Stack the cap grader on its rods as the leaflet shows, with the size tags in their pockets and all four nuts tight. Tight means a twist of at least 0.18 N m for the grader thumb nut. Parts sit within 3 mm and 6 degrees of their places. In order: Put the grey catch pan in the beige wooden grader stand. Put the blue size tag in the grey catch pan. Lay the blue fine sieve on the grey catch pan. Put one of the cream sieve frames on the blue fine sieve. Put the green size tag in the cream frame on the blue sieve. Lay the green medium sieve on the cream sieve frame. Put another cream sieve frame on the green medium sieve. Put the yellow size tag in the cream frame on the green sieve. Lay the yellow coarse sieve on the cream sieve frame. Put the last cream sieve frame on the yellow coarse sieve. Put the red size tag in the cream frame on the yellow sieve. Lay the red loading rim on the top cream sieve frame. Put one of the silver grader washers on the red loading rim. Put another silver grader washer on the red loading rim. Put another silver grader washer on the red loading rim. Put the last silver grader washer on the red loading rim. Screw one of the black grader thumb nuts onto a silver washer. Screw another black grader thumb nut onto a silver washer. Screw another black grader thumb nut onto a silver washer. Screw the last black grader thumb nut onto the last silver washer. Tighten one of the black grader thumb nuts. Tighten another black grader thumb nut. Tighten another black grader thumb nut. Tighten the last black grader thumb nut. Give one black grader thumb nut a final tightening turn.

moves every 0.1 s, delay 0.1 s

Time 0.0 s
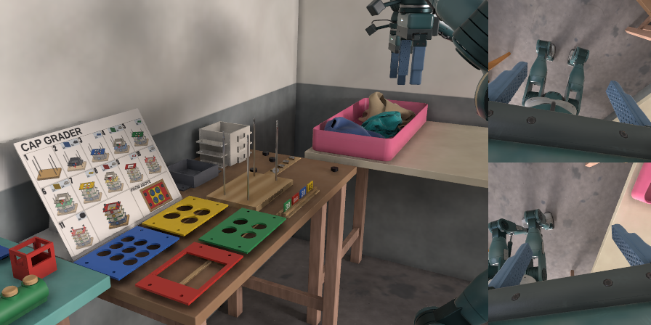C519 R613560610500600500508500600110e678537629 L588542508499600500509500600110e595515438

hold
B502499500
B509495499
B518490498
B527484497
B535480496
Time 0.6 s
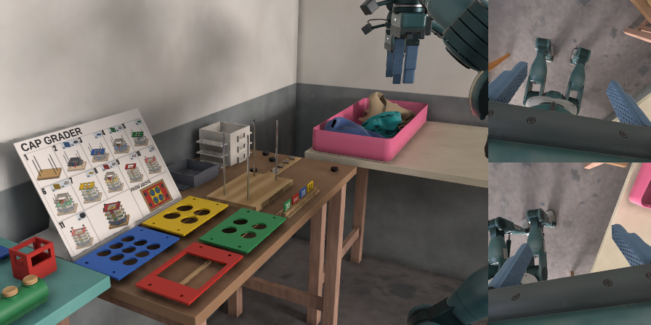C519 R608560615500600500509500600110e673537633 L582542513499600500509500600110e588515443

B543476496
B549472495
B554469494
B557467494
B560465494
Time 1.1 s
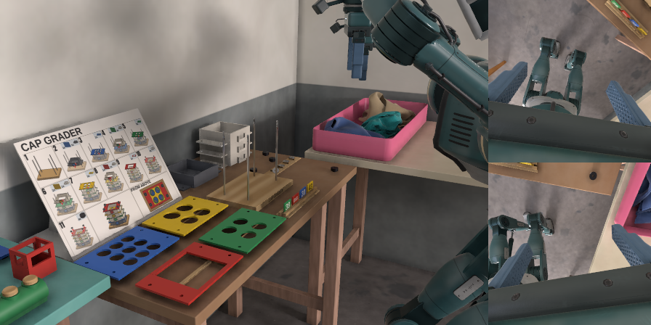C519 R588560631500600500510500599110e656537647 L560542530499600500511500599110e569515458

B561465493
B561465493
B559466494
B556467494
B552470494
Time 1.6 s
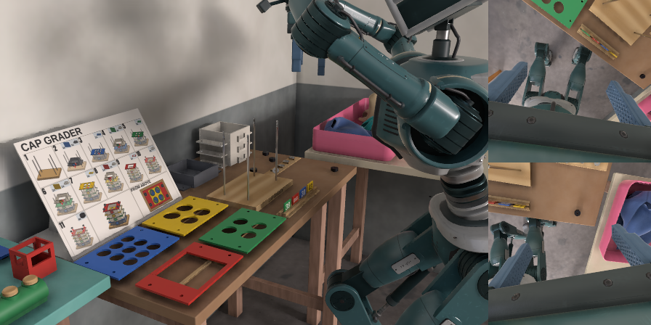C519 R562560655500600500513500599110e630537668 L531542554499600500513500599110e538515481

B547474495
B540478496
B532482497
B524486497
B515491498
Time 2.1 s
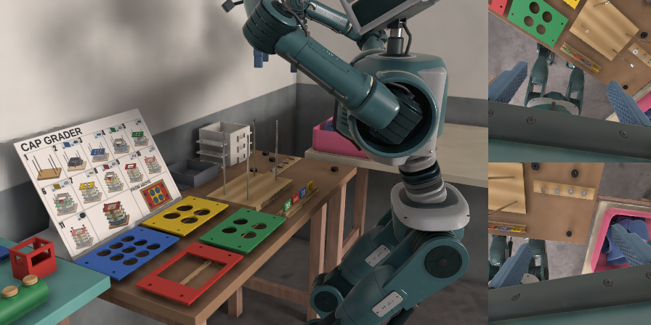C519 R544560671501600500514500599110e611537685 L512542571500600500515500599110e516515499

hold
hold
hold
hold
hold
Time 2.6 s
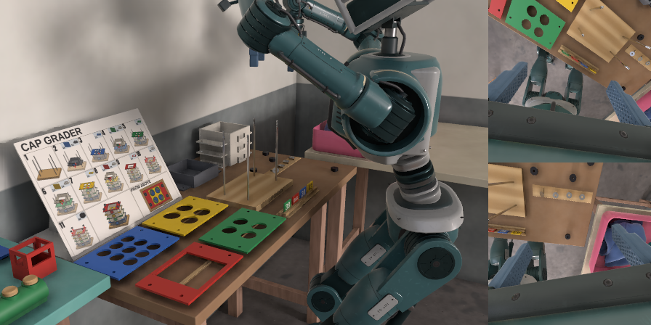C519 R543560673500600500514500599110e608537687 L510542572499600500515500599110e513515502

hold
hold
hold
R500501501499501500500
R499503502498501501500
R498505503497502501500e501507502
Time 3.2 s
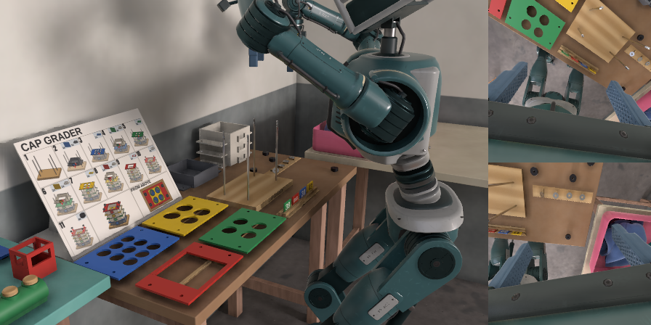C519 R542561673500600499515501599110e608538687 L510542573499600500515500599110e513515502

R497507503496503501500e502508502
R497510503494504501500e500509502
R495512504493505501500e500516504
R493514504492506502500e499518504
R491516503491505502500e497519504
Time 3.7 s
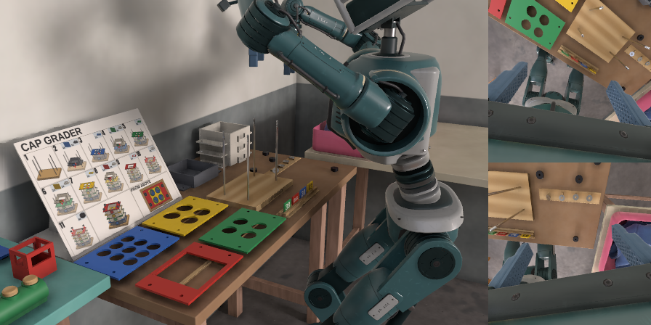C519 R540565675498599489522511597110e608543689 L510542573499600500515500599110e513515502

R489518501490505502500e496520504
R486520499490505501500e491522505
R483521497490505500500e487523505
R479521494490504500500
R477522491490503500500e481523503
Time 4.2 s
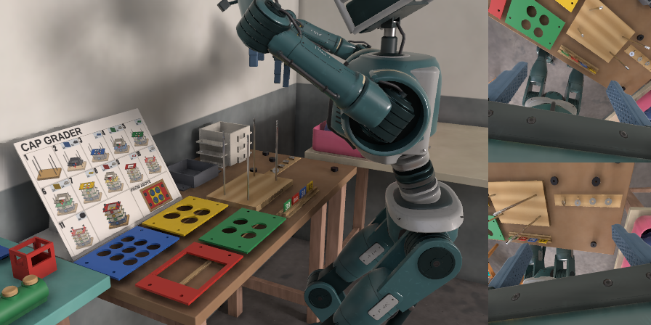C519 R532577674494595470530530590110e603557691 L510542573499600500515500599110e513515502

R474521487491502499500e478519502 Le500500500
R471519484492501499500e474514502
R467517480493500498500e468514500
R467517477494499497500e466509499
R469514476497499497500e466505497
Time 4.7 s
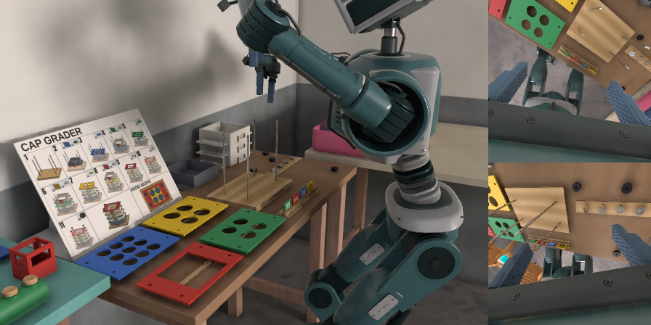C519 R518586666496590458533541585110e592564692 L510542573499600500515500599110e513515502

R469511475499499498500e467499496
R469509475501498497500e465495494
R470506476503498497500e466490493
R472504478506499498500e467486492
R475502481507500498500e471482491 Le501500500
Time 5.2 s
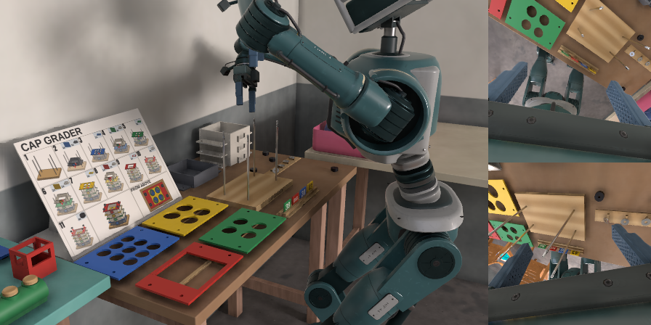C519 R502591653503591459533538586110e573563689 L510542573499600500515500599110e513515502

R477500484508500499500e473479490 Le501499501
R478498488510500499500e477477489
R480497492511501500500e478476488
R482495495511501500500e482475488
R485493498511502501500e484475488
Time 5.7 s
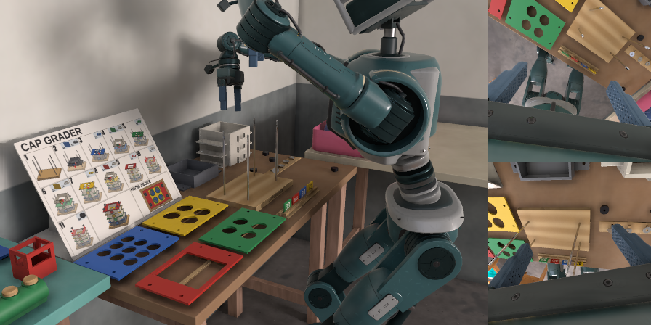C519 R491590647504597475534522591110e559552683 L510542573499600500515500599110e513515502

R486492501511502501500e487476488
R488492503510503501500e491478489
R490492505509503501500e493480490
R492492505508503502500e496482492
R493493505507502502500e497485493
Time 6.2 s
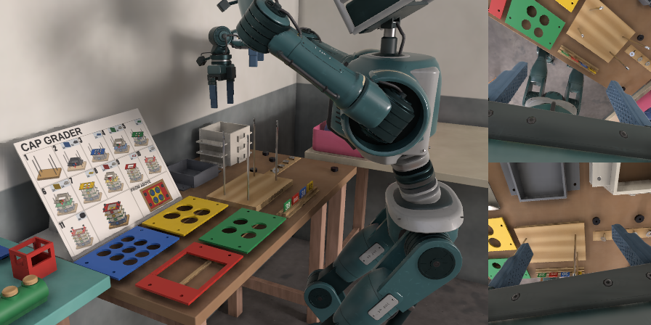C519 R484585648502600494538505592110e553538677 L510542573499600500515500599110e513515502

R495494504505501501500e497489494
R497496503504501501500e498493496
R498497502e500496498
R499499501
hold
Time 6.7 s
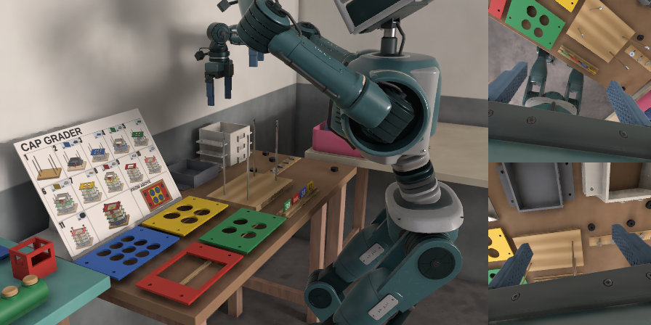C519 R482583649500600500540500592110e552535675 L510542573499600500515500599110e513515502

hold
R492512497500501500482 L498512493500500500475e500499489
R483524493500503500500 L495525486500500500460e501499477
R475535490500503499500 L491537479500500500460e497506471
R472539489500503500500 L490542477500500500460e492516470
R470542488500504500500 L490544476500500500460e491522470
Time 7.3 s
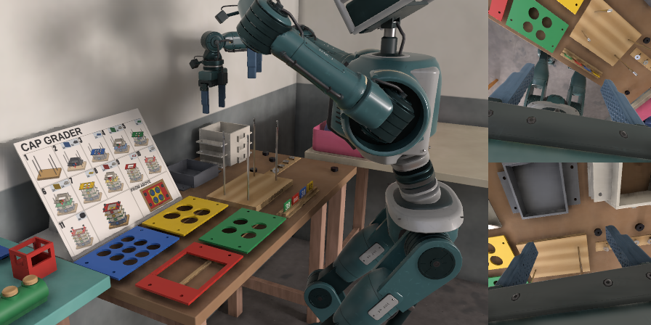C519 R476592647501600500542500591092e547538671 L508551568499600500515501599089e513516495

R470542488500504501500 L490544475500500500465e492523471
R470541488500504501500 L490544475e494523472
R471538488500504501500 L490544476e495524473
R477532491 L490544476e497524474
R484523494500502501500 L490544475e499524474
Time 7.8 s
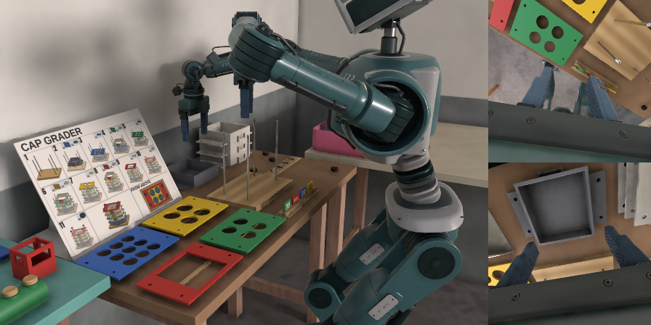C519 R461613641501600499549500587092e532548660 L503574555499600500515500599045e509528480

R492512497 L491544475e501524475
L491544475e502524476
L491544475e503524477
L491541476e505521478
L492534481
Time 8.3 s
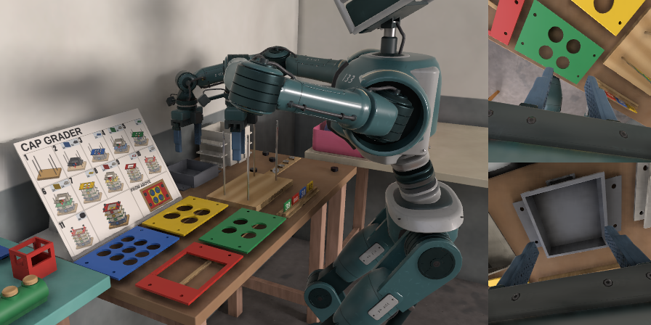C519 R457619639500600499550501586092e529552655 L498598542499600500515500599045e509540467

L495523487
L498512493
hold
L499500500
hold
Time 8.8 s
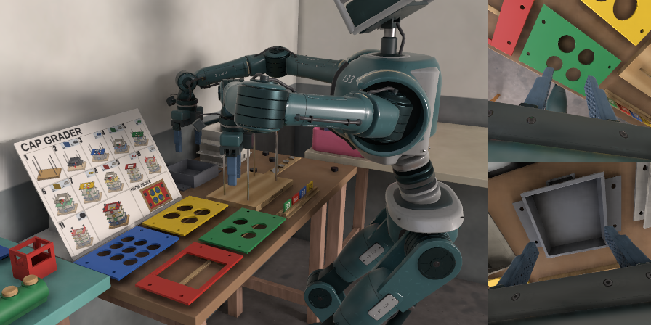C519 R457619639500600499550501587092e529552655 L496609535499600500515500599045e511546462

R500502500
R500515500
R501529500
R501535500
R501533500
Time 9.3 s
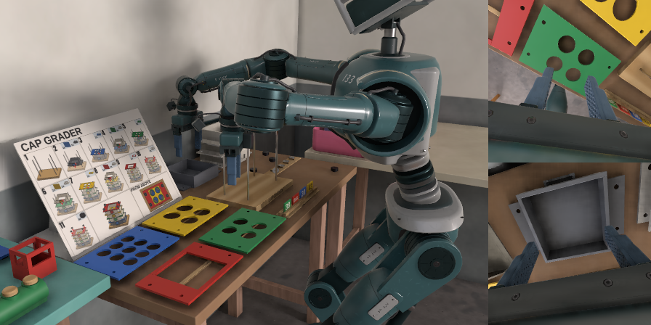C519 R457625639500600499550500587092e528555655 L496609535499600500515500599045e511546462

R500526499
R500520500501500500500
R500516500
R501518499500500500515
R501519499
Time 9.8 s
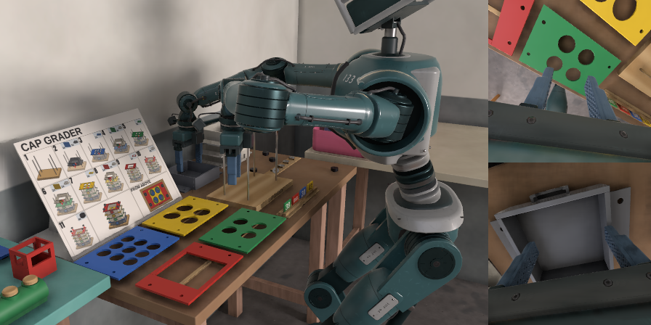C519 R457636639500600502550498586092e527561653 L496608535499600500515500599045e511546462

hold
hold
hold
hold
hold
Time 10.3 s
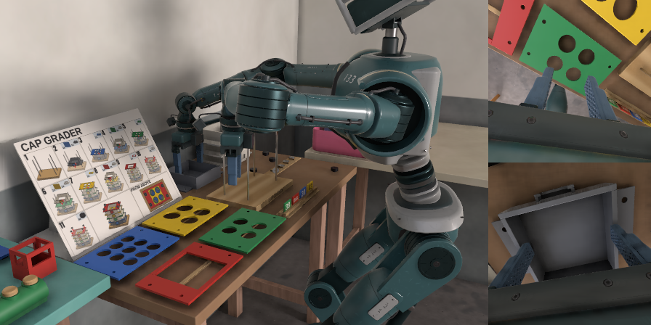C519 R457637639501600504550496586107e526561651 L496609535499600500515500599045e511546462

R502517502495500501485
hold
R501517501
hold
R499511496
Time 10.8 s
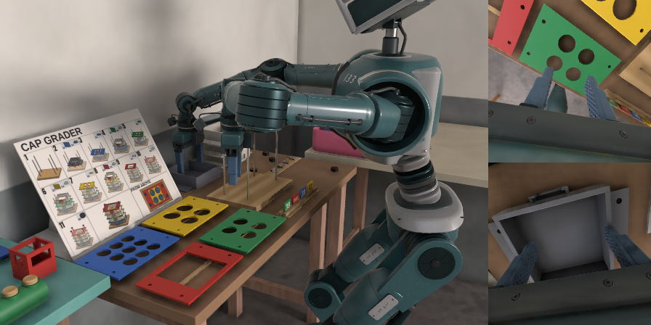C519 R458637640503600504551495586093e526562651 L496608535499600500515500599045e511546462

R499501496
R499490496
R500479499
R500470500
R499470500
